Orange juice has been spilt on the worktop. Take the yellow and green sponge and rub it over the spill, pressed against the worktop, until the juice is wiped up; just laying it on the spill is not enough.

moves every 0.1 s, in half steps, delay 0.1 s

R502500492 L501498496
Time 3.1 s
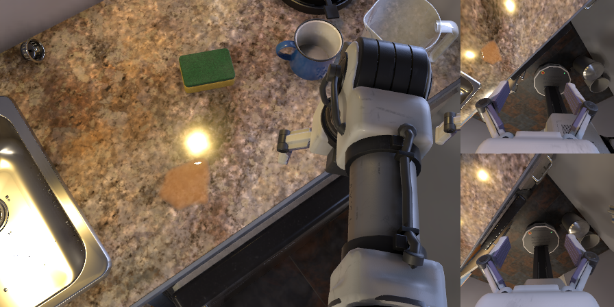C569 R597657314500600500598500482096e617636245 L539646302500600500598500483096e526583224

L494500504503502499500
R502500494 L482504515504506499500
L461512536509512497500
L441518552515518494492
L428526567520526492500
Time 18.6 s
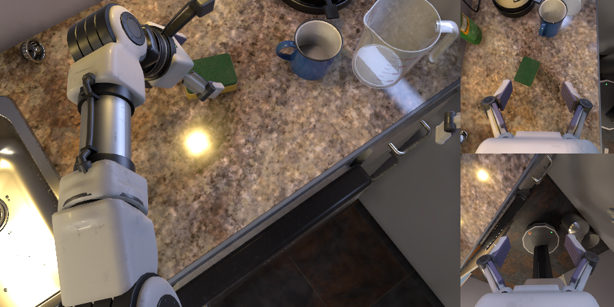C569 R597657314500600500598500482096e617636245 L496661346544582536559505419088e484609247

hold
hold
hold
hold
hold
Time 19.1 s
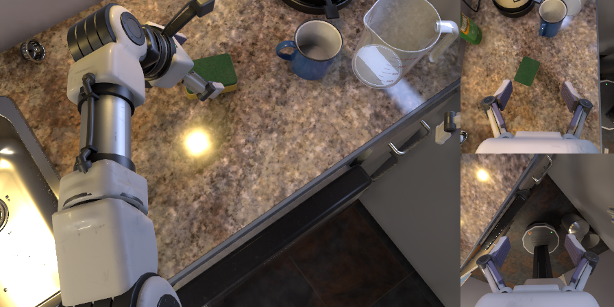C569 R597657314500600500598500482096e617636245 L496661346544582536559505419088e484609247

hold
hold
hold
hold
hold
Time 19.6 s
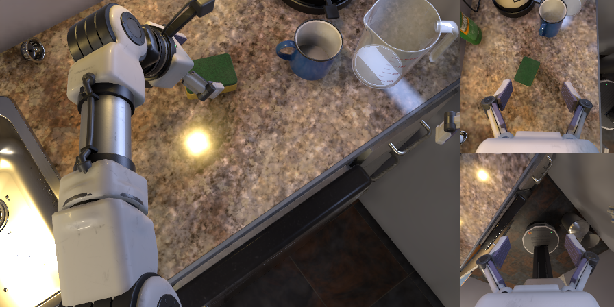C569 R597657314500600500598500482096e617636245 L496661346544582536559505419088e484609247

done
